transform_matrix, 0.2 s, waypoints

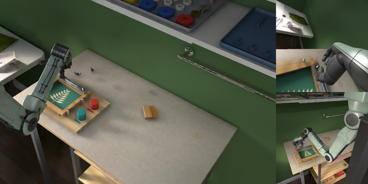R 536 356 89, 2 3 -100, 51 86 3, 13, tips 23 33 129, 23 79 131, 8 52 90, -13 49 79. Base. Camera 19 -813 1148, 48 54 -69, 77 -63 5
matrix: -0.857 0.515 0.019 0.536 0.515 0.857 0.028 0.356 -0.002 0.034 -0.999 0.089; gripper: 0.013; thumb: 0.023 0.033 0.129; index: 0.023 0.079 0.131; middle: 0.008 0.052 0.090; ring: -0.013 0.049 0.079
base: 0.000 0.000 0.000

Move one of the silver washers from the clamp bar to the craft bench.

matrix: -0.850 0.526 0.018 0.536 0.526 0.850 0.029 0.356 0.000 0.034 -0.999 0.055; gripper: 0.014; thumb: 0.022 0.032 0.129; middle: 0.008 0.052 0.089
